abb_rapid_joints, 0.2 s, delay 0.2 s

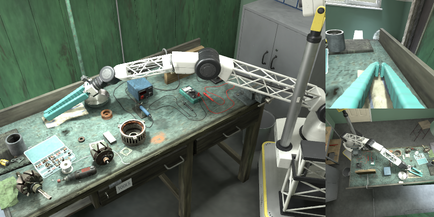R joints -97 65 39 45 21 129, -237 1499 35, -36 81 -47, 91 41 0, 1. Torso joints 231. Camera -1453 581 1199, 75 17 -64, 20 -98 -3
MoveAbsJ [-97.3,64.6,38.9,45.3,21.0,128.7], vmax, fine, tool0;
g_MoveTo 1.4;
Set_torso [231.3];

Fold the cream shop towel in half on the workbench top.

MoveAbsJ [-97.3,64.5,39.0,45.3,21.1,128.8], vmax, fine, tool0;
g_MoveTo 0.0;
